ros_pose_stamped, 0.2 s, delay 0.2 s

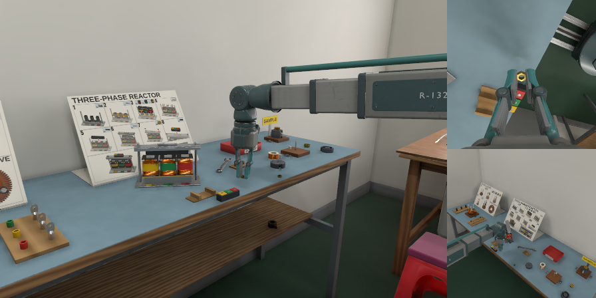R 691 76 55, 0 0 -100, -92 -40 0, 12. Base. Camera 43 772 384, 70 -66 -26, -68 -73 1
pose: {position: {x: 0.6906, y: 0.0763, z: 0.0547}, orientation: {x: 0.836, y: -0.549, z: 0.002, w: 0.001}}
gripper: {position: 0.0121}
base: {forward: 0.0000, left: 0.0000, turn_left: 0.000}

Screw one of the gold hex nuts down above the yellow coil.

pose: {position: {x: 0.6904, y: 0.0762, z: 0.0654}, orientation: {x: 0.836, y: -0.549, z: 0.001, w: 0.002}}
gripper: {position: 0.0000}
base: {forward: -0.0002, left: 0.0000, turn_left: 0.000}
